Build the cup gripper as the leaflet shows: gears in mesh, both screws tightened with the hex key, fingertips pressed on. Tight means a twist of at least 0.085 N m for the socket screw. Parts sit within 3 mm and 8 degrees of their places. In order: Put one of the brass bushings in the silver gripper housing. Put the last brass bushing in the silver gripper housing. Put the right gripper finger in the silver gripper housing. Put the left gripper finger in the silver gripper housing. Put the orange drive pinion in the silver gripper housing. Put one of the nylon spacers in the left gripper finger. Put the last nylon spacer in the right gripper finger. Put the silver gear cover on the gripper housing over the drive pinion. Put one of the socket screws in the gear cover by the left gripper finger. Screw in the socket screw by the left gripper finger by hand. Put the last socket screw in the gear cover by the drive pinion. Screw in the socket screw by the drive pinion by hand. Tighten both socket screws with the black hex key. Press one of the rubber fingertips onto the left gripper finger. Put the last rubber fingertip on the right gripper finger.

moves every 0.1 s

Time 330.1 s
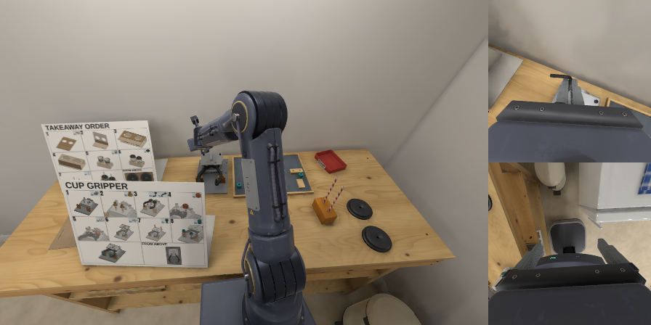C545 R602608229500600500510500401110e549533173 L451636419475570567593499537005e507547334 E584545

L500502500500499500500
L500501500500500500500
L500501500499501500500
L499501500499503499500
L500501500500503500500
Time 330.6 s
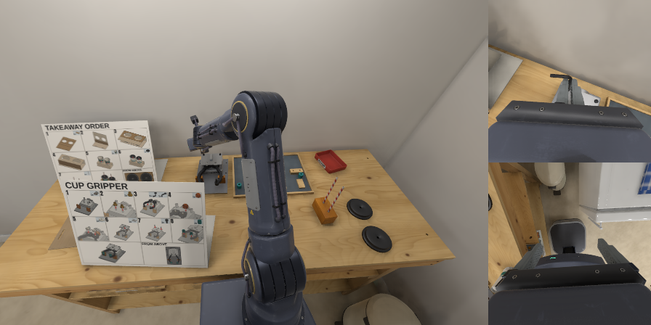C545 R602608229500600500510500401110e549533173 L451636419476571567594498535005e507547334 E584545

L500501500500503500500
L500501500500502500500
L500501500500502500500
L500501500500502500500
L500501500500503500500
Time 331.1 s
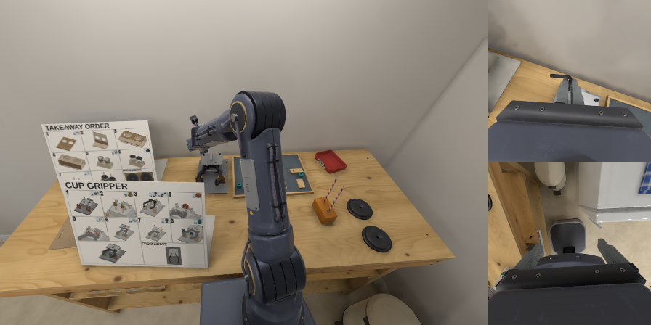C545 R602608229500600500510500401110e549533173 L451636419478571567595499532005e506547334 E584545

L500501500500503500500
L500501500500503500500
L500501500500503500500
hold
L500501500500502500500
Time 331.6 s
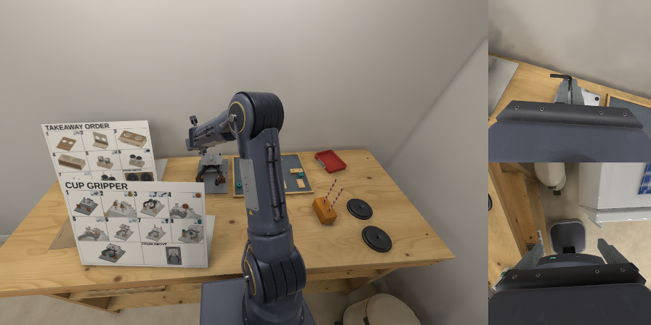C545 R602608229500600500510500401110e549533173 L451636419481570568596499528005e506548334 E584545

L500501500500503500500
L500501500500503500500
L500501500500503500500
L500501500500503500500
hold
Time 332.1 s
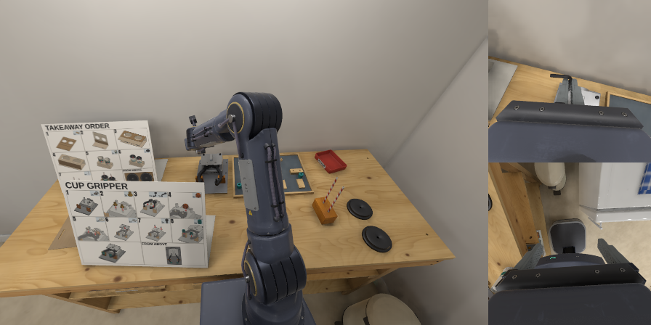C545 R602608229500600500510500401110e549533173 L451636419485570569597499523005e505548335 E584545

L500501500500502500500
L500501500500503500500
L500501500500503500500
L500501500500503500500
L500502500500503500500
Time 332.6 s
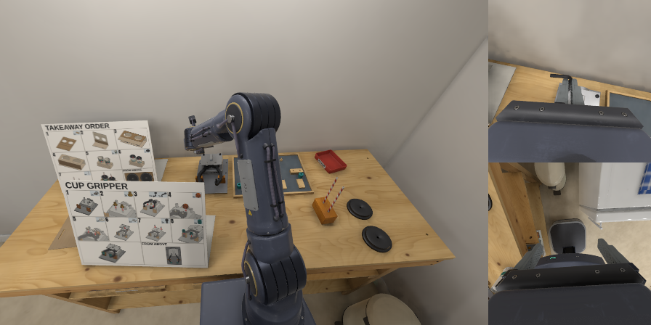C545 R602608229500600500510500401110e549533173 L451636419488570570598499518005e504548335 E584545

hold
L500501500500502500500
L500501500500503500500
L500501500500503499500
L500501500500503500500
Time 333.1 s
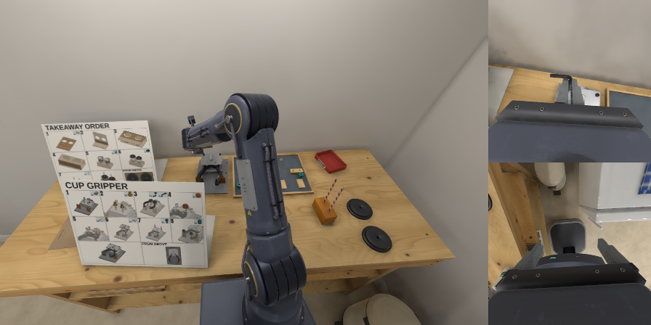C545 R602608229500600500510500401110e549533173 L451636419491570570599498514005e503549335 E584545

L500501500500503500500
hold
L500501500500502500500
L500501500500503500500
L500501500500503500500
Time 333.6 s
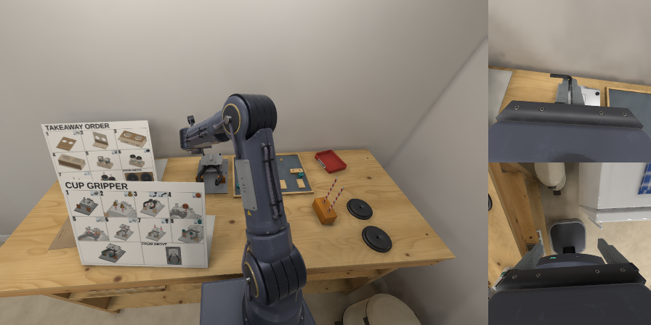C545 R602608229500600500510500401110e549533173 L451636419493571571599499510005e502549336 E584545

L500501500500503500500
hold
L500501500500502500500
L500502500500503500500
L500501500500503500500
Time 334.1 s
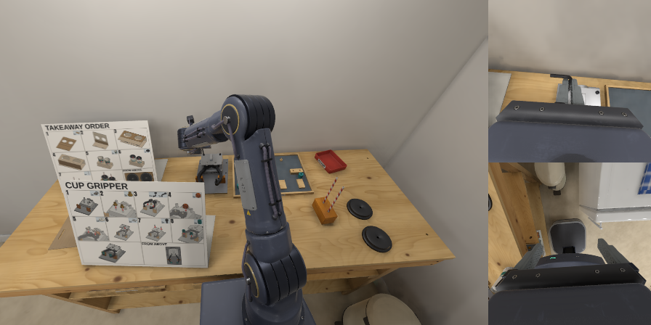C545 R602608229500600500510500401110e549533173 L451636419497571571600499506005e502550336 E584545

L500501500500503500500
L500501500500503500500
hold
L500501500500502500500
L500501500500503500500
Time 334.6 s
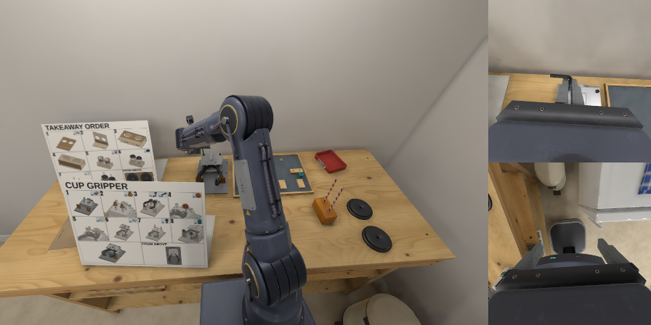C545 R602608229500600500510500401110e549533173 L451636419500571571600499501005e501550337 E584545

L500501500500503500500
L500501500500503500500
hold
L500501500500502500500
hold
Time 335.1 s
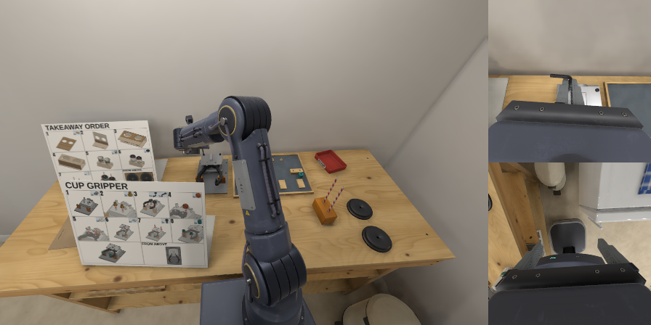C545 R602608229500600500510500401110e549533173 L451636419503571571600498498005e500551337 E584545

hold
hold
L500501499501501500500
L501501499501502500500
L501501500500503500500
L500501500499504500500
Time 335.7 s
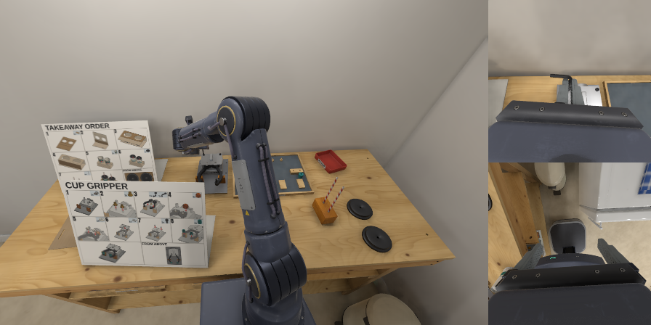C545 R602608229500600500510500401110e549533173 L451636419504570571600499496005e499551337 E584545

L501502500500503500500
L500501500500503500500
L501501500500503500500
L501501500500503500500
L501501500500503500500
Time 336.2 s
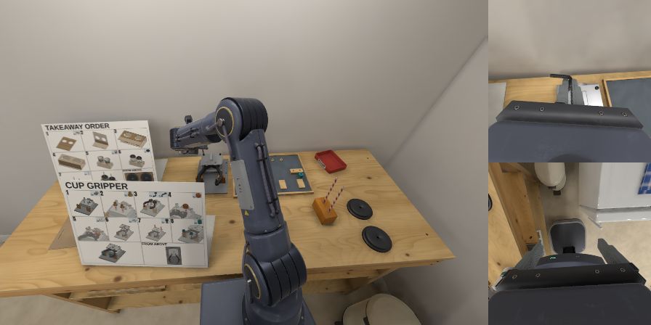C545 R602608229500600500510500401110e549533173 L451636419508570570600498490005e498552338 E584545

L501501500500503500500
L501501500500503500500
L501501500500503500500
L501501500500504500500
L501501500500504500500
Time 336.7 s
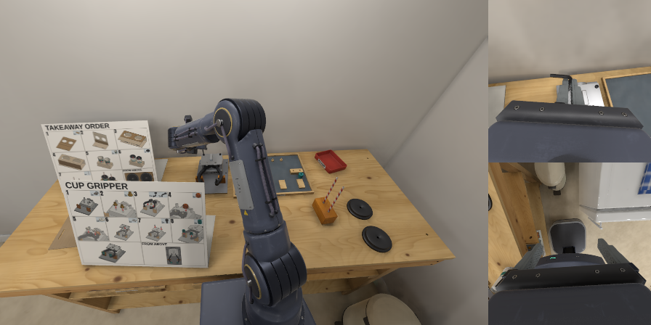C545 R602608229500600500510500401110e549533173 L451636419511571570599499485005e497553338 E584545

L501501500500503500500
L501501500500503500500
L500501499501503499500
L500501500500503499500
L501501500500503500500
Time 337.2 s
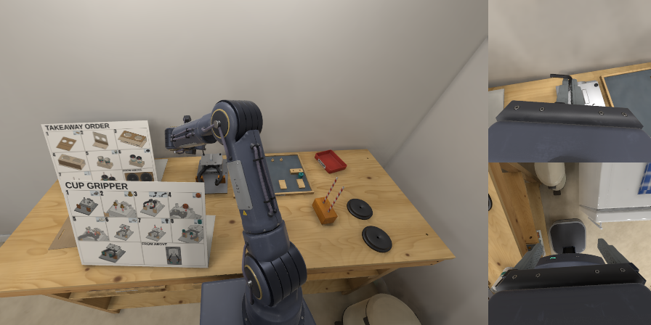C545 R602608229500600500510500401110e549533173 L451636419516570569598498479005e496554339 E584545

L501501500500503501500
L501501499501503500500
L501501500500503500500
L501502499500503500500
L501501500500504500500
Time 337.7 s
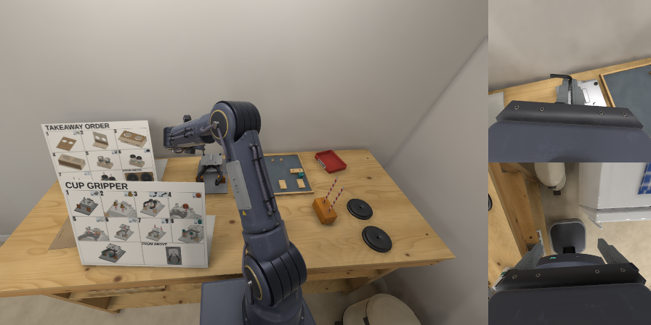C545 R602608229500600500510500401110e549533173 L451636419518571568597499475005e495555340 E584545

L500501500500504499500
hold
L501501500500503500500
L502501500500503501500
L501501500500503500500
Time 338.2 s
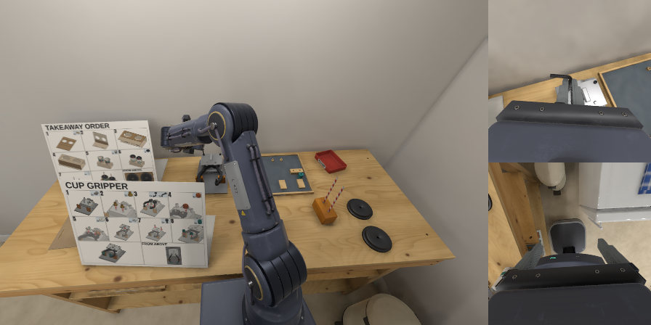C545 R602608229500600500510500401110e549533173 L451636419523570567595499469005e493556340 E584545

L501501500500503500500
L500502500500504499500
L501501500500503500500
L501501500500503500500
L501501500500503500500
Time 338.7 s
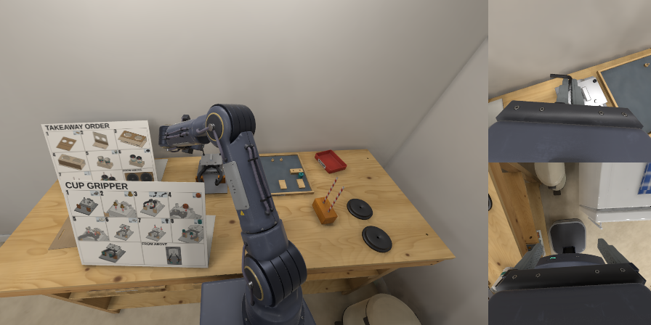C545 R602608229500600500510500401110e549533173 L451636419526571566593499464005e492558341 E584545

L501501500500503500500
L501501499501503500500
L501501499501503500500
L501501499500503500500
L501501500499504500500
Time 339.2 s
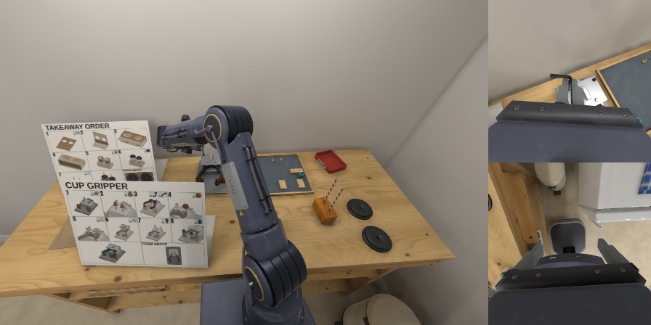C545 R602608229500600500510500401110e549533173 L451636419529570565592499460005e491559341 E584545

hold
L500501500500502499500
hold
hold
L501501499
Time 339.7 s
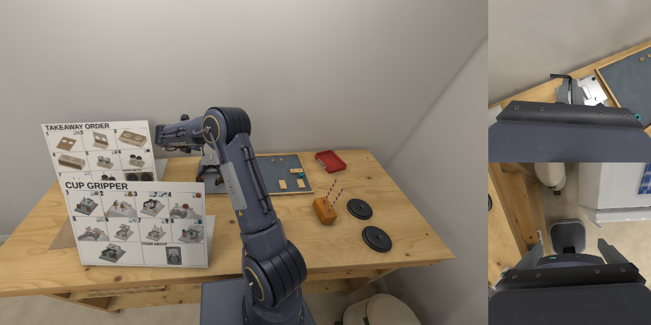C545 R602608229500600500510500401110e549533173 L451636419532570563590498457005e490560342 E584545

hold
hold
L501501499500502500500
L501501499500503500500
L501502499500504500500
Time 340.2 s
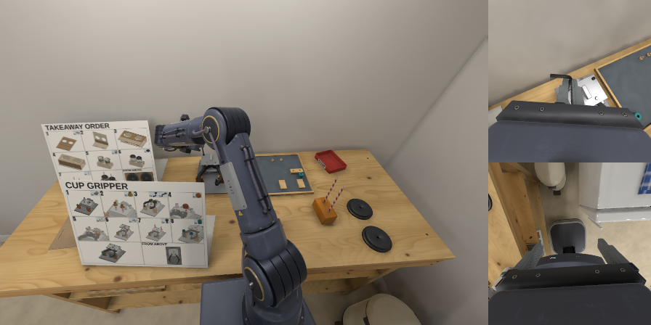C545 R602608229500600500510500401110e549533173 L451636419533570563589499455005e489560342 E584545

L501501499500504500500
L501501499500504500500
L501501500499504500500
L501501500499504500500
L501501499500504500500
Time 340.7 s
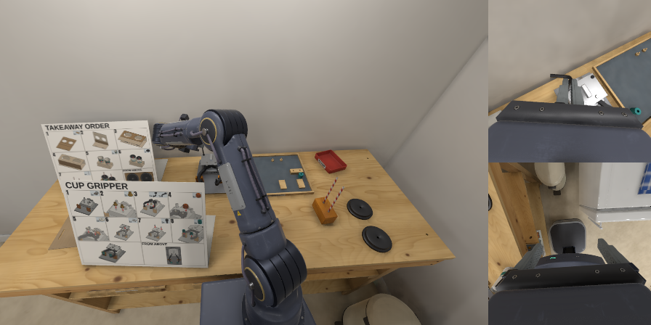C545 R602608229500600500510500401110e549533173 L451636419537571561586499450005e488562343 E584545

L501501499501504500500
L501501499500503500500
L501501499500504500500
L501501499500504500500
L501501499500504500500
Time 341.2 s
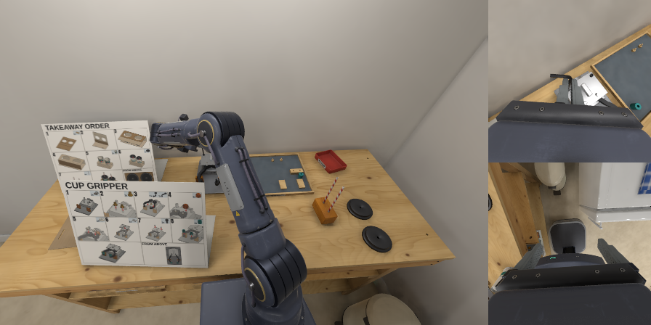C545 R602608229500600500510500401110e549533173 L451636419541570559583499444005e486563343 E584545

L501501500499504500500
L501501499500504500500
L501501499500503500500
L501501499500502500500
hold
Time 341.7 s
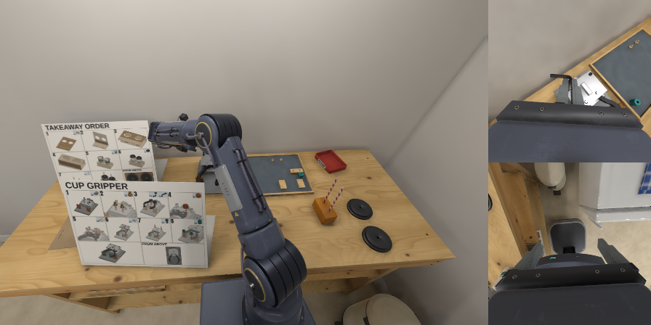C545 R602608229500600500510500401110e549533173 L451636419544570556579499439005e485565344 E584545

hold
hold
L502500499e503502503
L501498499
L501496499
L500495499500496499500e507496501
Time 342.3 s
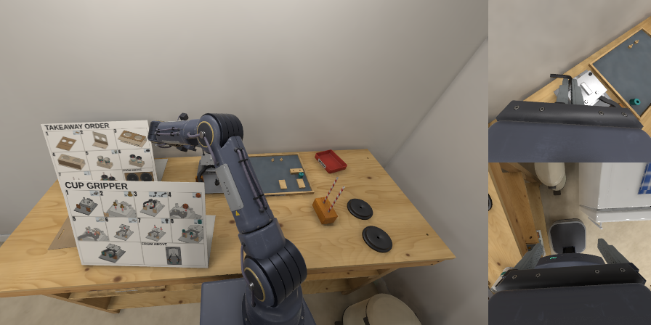C545 R602608229500600500510500401110e549533173 L451636419544571556579499439005e485565344 E584545

L501495499500490500500
L501497500500486500500
L499499501500485500500
L499499501500484500500
L500499500500483501500
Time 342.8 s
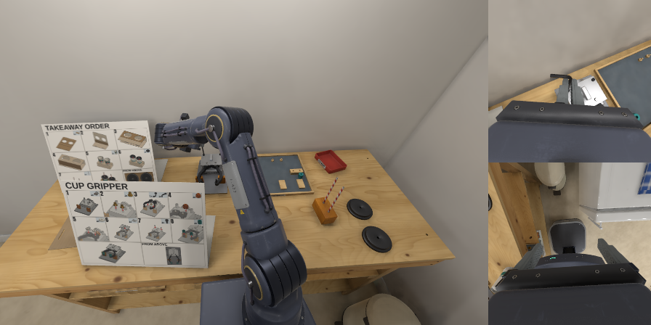C545 R602608229500600500510500401110e549533173 L451635419530570564591498459005e492560343 E584545

L500498499500483501500
L499498499500484500500
L498498499500484500500
L499499499500483500500
L500499499500483501500
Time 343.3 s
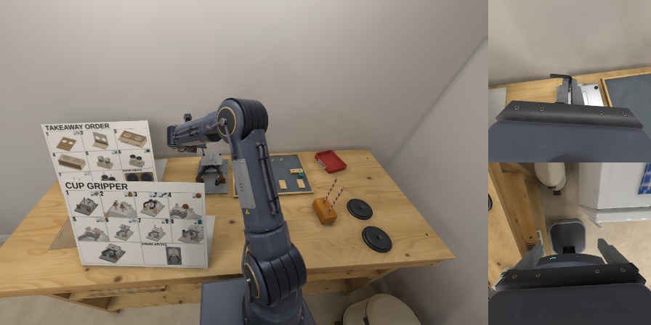C545 R602608229500600500510500401110e549533173 L451635419510571570599499487005e500553339 E584545

L500500500500483501500
L499499500500484500500
L499499500500483500500
L499499499500483500500
L499500499500484500500
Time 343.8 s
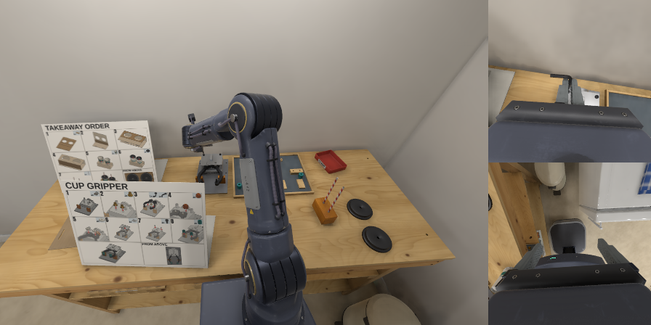C545 R602608229500600500510500401110e549533173 L451635420488571570599499517005e506549336 E584545

L499500498500484500500
L498499499500484500500
L499499499500485500500
L499499499500487501500
L500498499500490501500
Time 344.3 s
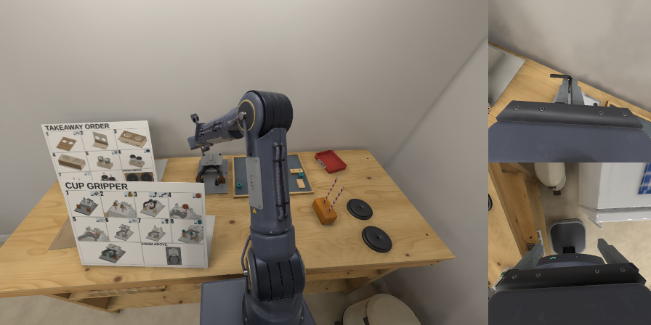C545 R602608229500600500510500401110e549533173 L450635420470571564591500542005e511548335 E584545

L499498499500494500500
hold
hold
hold
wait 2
L500499499500501500500
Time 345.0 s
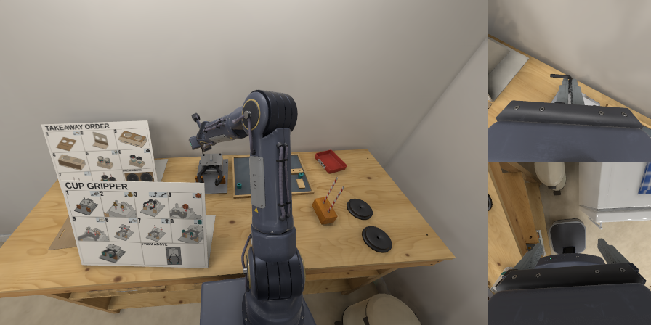C545 R602608229500600500510500401110e549533173 L450635420467571562588500547005e513548336 E584545

L500500498500502500500
L500500497500504500500
L500500497500505500500
L501500498500505501500
Le493499497
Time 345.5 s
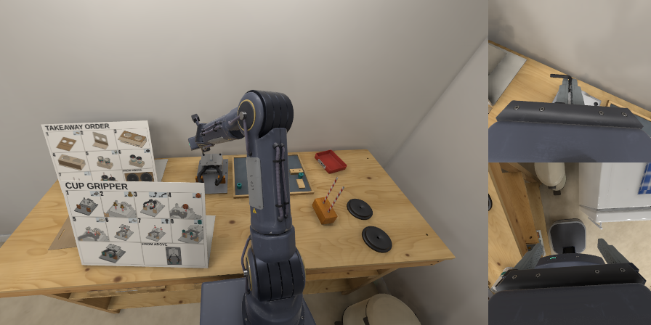C545 R602608229500600500510500401110e549533173 L451635419471571564591501541005e510548335 E584545

hold
L500499499
hold
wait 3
L500500499
L500501499
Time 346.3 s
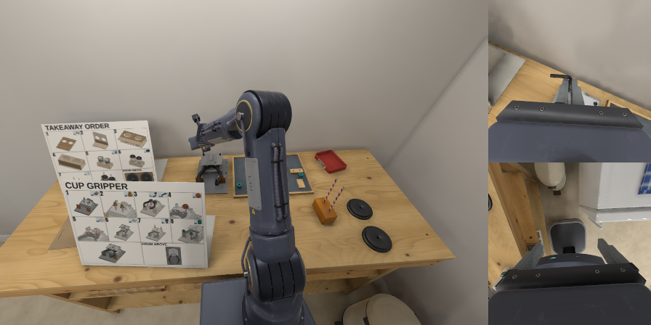C545 R602608229500600500510500401110e549533173 L451635419471571564591501541005e509547334 E584545

L500502499
L500502499500501499500
hold
hold
hold
L500501499500500500500
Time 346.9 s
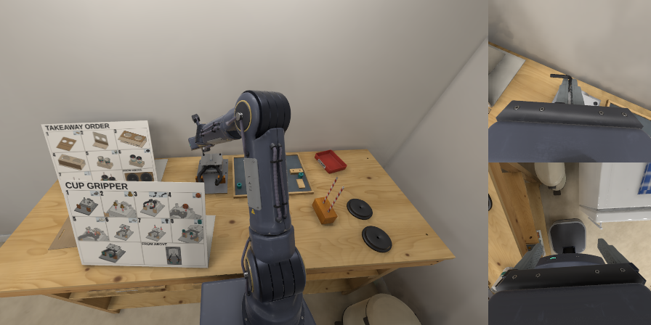C545 R602608229500600500510500401110e549533173 L451635419471570565592500540005e509547334 E584545

hold
hold
L500501498
hold
L500501499
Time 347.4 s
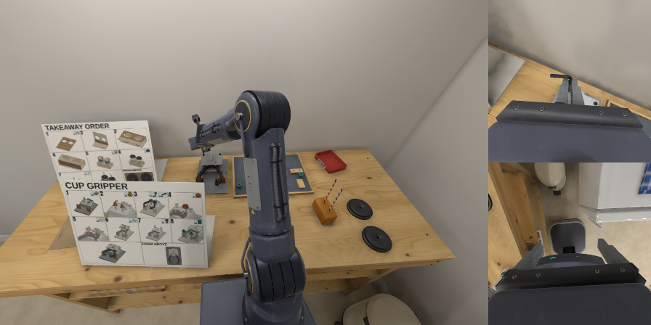C545 R602608229500600500510500401110e549533173 L451635419471570565592500540005e509547334 E584545

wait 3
L500502499
hold
hold
L500501499
hold
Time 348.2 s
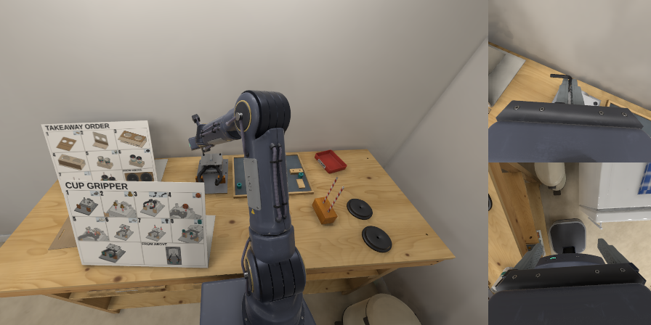C545 R602608229500600500510500401110e549533173 L451635419471570565592500540005e509547334 E584545

L500500499
L501500499
hold
hold
L501500499
L501501499
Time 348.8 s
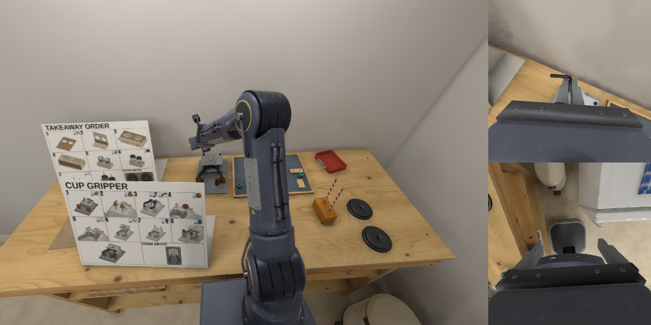C545 R602608229500600500510500401110e549533173 L451635419471570565592501540005e509547334 E584545

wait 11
L501501499
hold
hold
hold
hold
hold
hold
L501500499
L500499499
L500498499
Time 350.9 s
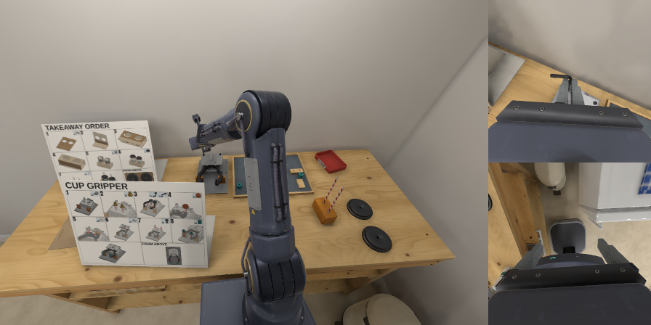C545 R602608229500600500510500401110e549533173 L451635419471570565592501540005e509547334 E584545

hold
L500497499
L499498498
hold
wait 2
L499499498
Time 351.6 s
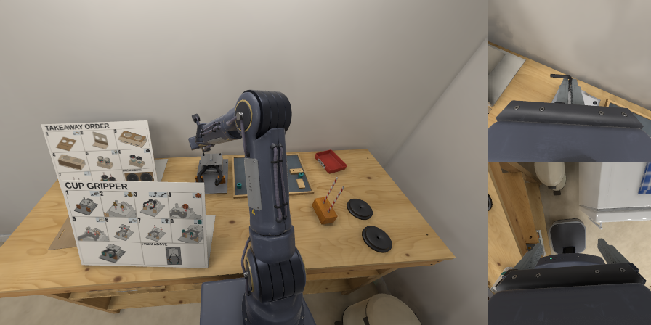C545 R602608229500600500510500401110e549533173 L451635419471571565592500540005e509547334 E584545

L499499497
hold
hold
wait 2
L500500499
L500501499
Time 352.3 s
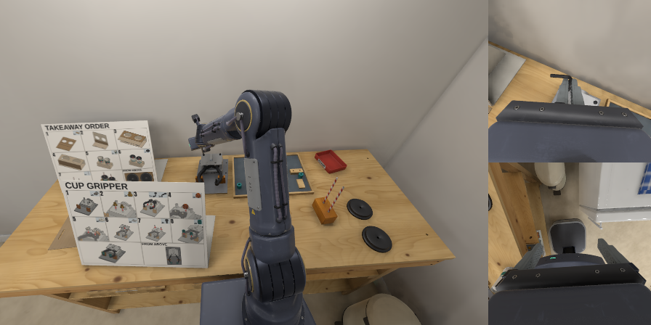C545 R602608229500600500510500401110e549533173 L451635418471570565592500540005e509547333 E584545

L500502499
hold
L499502498
hold
L500501499
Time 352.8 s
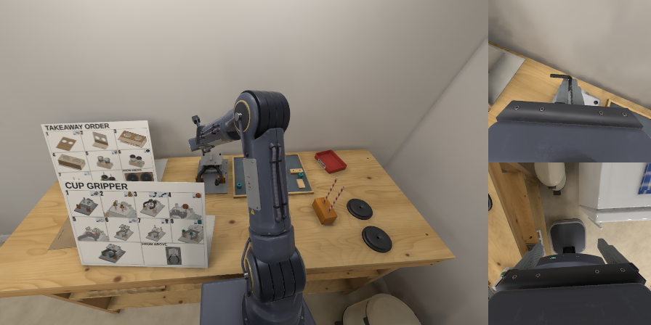C545 R602608229500600500510500401110e549533173 L451636418472570565592500540005e508547334 E584545

L500500499
L499500498
L499501498
hold
L500501498
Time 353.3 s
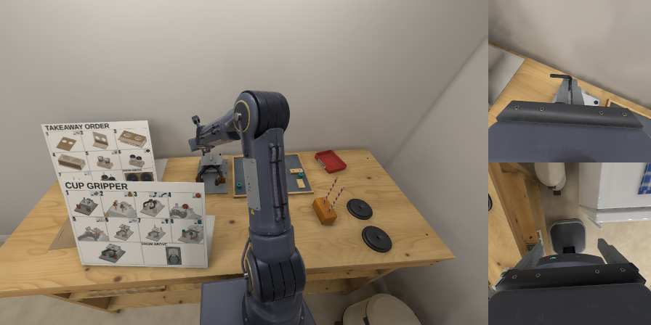C545 R602608229500600500510500401110e549533173 L451636418472570565592500540005e508547334 E584545

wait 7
L500502498
L500503499499502500500
L500503499499503500500
L500503499499504500500
L500503499499503500500
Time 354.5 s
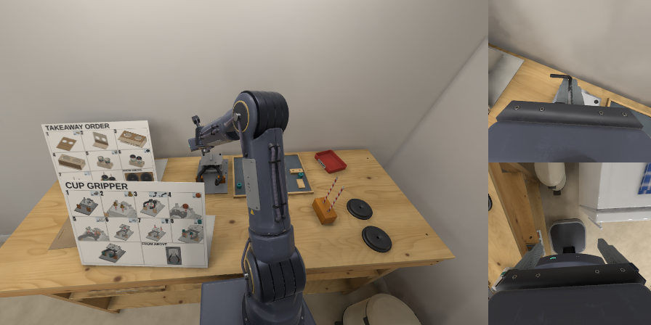C545 R602608229500600500510500401110e549533173 L451636419473570566593501538005e508547334 E584545

L499503499499503499500
L500504499499503500500
L500504498500504500500
L500503498500504500500
L499503498499503499500
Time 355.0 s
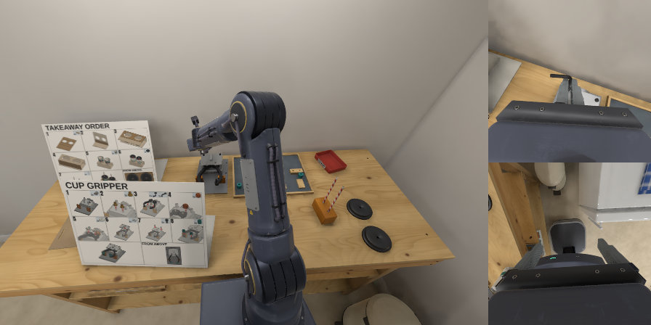C545 R602608229500600500510500401110e549533173 L451636419477570568595500531005e506547334 E584545

L500503499498503500500
L500504498499503500500
L500503499499503500500
L500503498499504500500
L500504498499504500500
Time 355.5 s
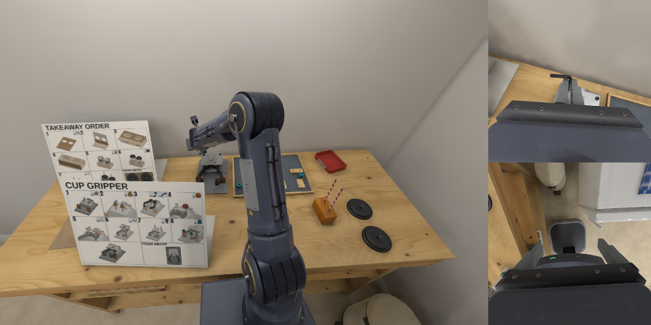C545 R602608229500600500510500401110e549533173 L451636419481570569596500527005e506548334 E584545

L500503499499503500500
L500504498499503500500
L500503498499503500500
L500503498499504500500
L500504499498504500500
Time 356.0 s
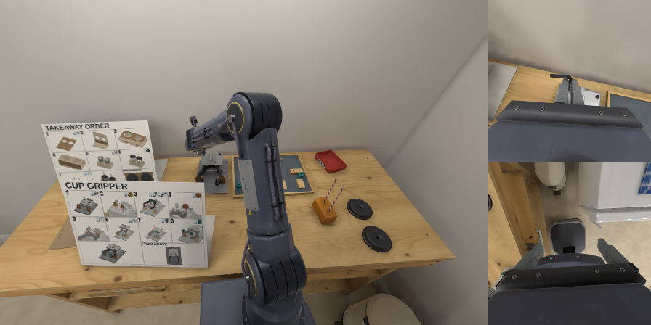C545 R602608229500600500510500401110e549533173 L451636419485570570598501520005e505548334 E584545

L500504498499503500500
L500504498499503500500
L500503498499503500500
L499503499498503499500
L499504498499503499500
